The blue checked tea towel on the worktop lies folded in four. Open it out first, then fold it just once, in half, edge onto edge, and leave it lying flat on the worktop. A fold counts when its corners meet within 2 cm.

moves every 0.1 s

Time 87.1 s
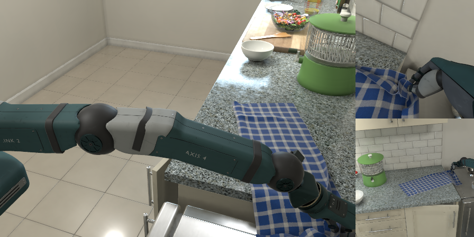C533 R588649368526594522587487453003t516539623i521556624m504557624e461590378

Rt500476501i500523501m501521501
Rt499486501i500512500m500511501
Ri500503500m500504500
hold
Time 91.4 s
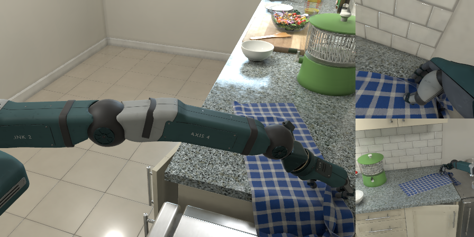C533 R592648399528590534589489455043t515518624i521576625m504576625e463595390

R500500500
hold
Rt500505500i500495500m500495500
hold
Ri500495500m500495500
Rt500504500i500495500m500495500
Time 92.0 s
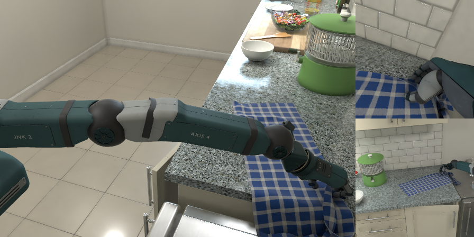C533 R592648399528590534589489455034t515522624i521571625m504571625e463595390

Rt500504500i500495500m500495500
Ri500495500m500495500
Rt500504500i500495500m500495500
Rt500504500i500495500m500495500
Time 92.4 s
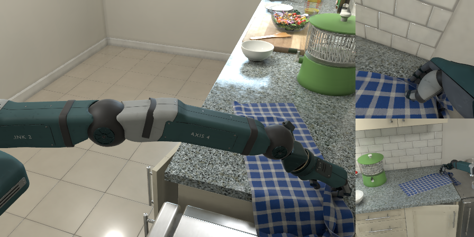C533 R592648399528590534589489455024t515526624i521565625m504565625e463595390

Rt500504500i500495500m500495500
Rt500504500i500494500m500495500
Rt500504500i500494500m500495500
Rt500504500i500494500m500495500
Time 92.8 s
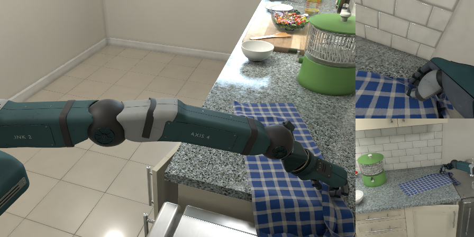C533 R592648399528590534589489455013t515531624i521558626m504559625e463595390

Rt500504500i500494500m500495500
Rt500505500i500494500m500495500
Rt500505500i500494499m500495500
Rt500505500i500493498m500495500
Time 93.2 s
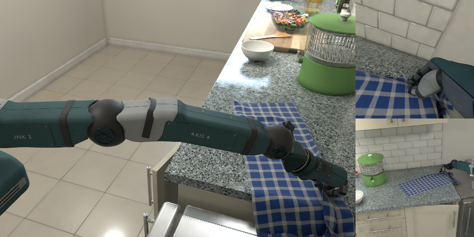C533 R592648399528590534589489455002t515536624i521552626m504553626e463595390

Rt500505500m500494500
Rt500507500m500494500
Rt500507498i500497499m500497498
Rt501512496i499493497m500495497
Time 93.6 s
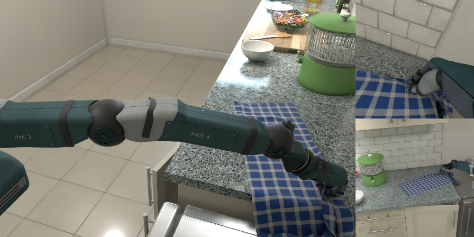C533 R592648399528590534589489455000t515536626i521551626m504550627e463595390

Rt501515495i499490497m500494497
hold
hold
Rm501496498
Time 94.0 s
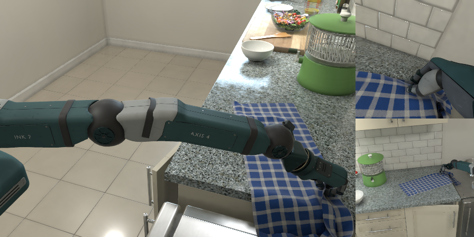C533 R592648399528590534589489455000t516536625i522550626m504548626e463595390

hold
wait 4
Rt501524491i497485493m500493496
Rt504537482i496476488m501489493
Rt505544475i494472484m501486491
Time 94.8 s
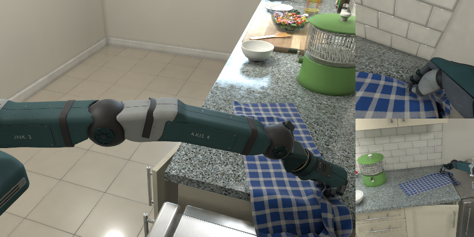C533 R592648399528590534589489455000t514539625i523548625m503548625e463595390

Ri494473484
hold
Ri495473484
Rm501485491
Rt507542475
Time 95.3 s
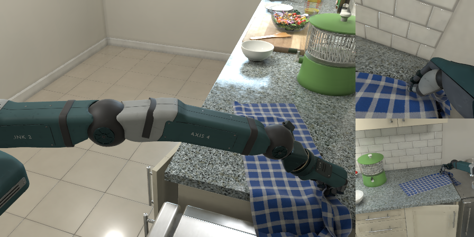C533 R592648399528590534589489455000t514540625i522547625m505548625e463595390

hold
R499498500
R493492501
R488486502499499499500
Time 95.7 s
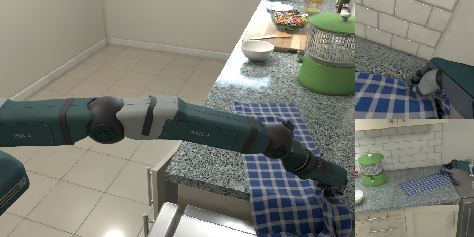C533 R591648399528590534589490455000t514540624i522547625m503548625e462591390

R485481503498498498500
R484482503498498499500
R486483504498498500500
R488485503498498500500
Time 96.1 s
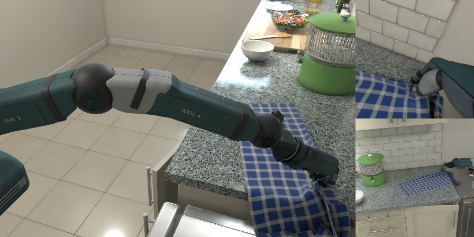C533 R585640400529590533590487458000t514540624i522547625m503548625e458574391

R493491502
hold
hold
hold
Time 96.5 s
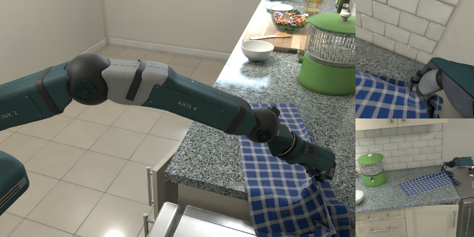C533 R583638401528590532590486459000t514540624i522547625m503548625e457571391

hold
hold
hold
hold
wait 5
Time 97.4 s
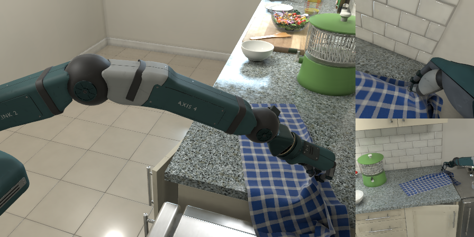C533 R583638401528590532590486459000t514540624i522547625m503548625e457571391

R493485500499499500500
R486470501498498501500
R479456502497498502500
R475453502497497503500
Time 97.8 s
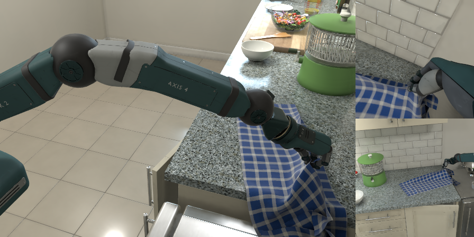C533 R577626401526592530591486462000t514540624i522547625m503548625e452561391

R470453504498497503500
R464455506498497502500
R459459507
R456463506499498502500t507542476
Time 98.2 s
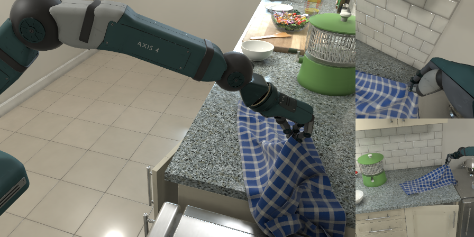C533 R562608403524593529593487465000t514540624i522547625m503548625e439543392

R452471507
R449479508500499501500
R446489509501499500500
R445498508501499500500
